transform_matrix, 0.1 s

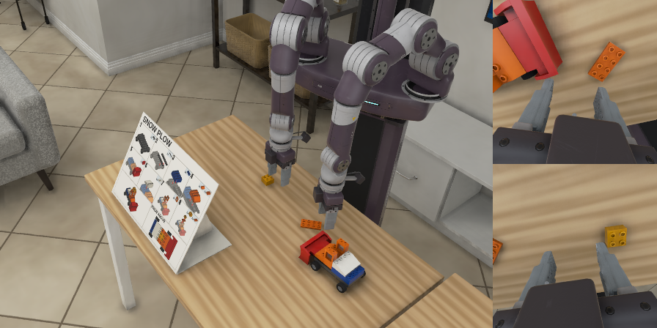R 286 -144 81, 0 1 -100, -40 -92 -1, 56. L 370 65 79, 1 0 -100, -76 -65 -1, 56. Base. Camera 1410 420 1159, -66 -40 -63, -53 85 1
right matrix: 0.918 -0.398 0.000 0.286 -0.398 -0.917 0.009 -0.144 -0.004 -0.009 -1.000 0.081; gripper: 0.056
left matrix: 0.648 -0.762 0.009 0.370 -0.762 -0.648 0.005 0.065 0.002 -0.010 -1.000 0.079; gripper: 0.056
base: 0.000 0.000 0.000

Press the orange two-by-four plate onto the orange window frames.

right matrix: 0.913 -0.409 0.003 0.262 -0.409 -0.913 0.005 -0.185 0.001 -0.005 -1.000 0.066
left matrix: 0.432 -0.902 0.005 0.357 -0.902 -0.432 0.001 0.029 0.001 -0.004 -1.000 0.060
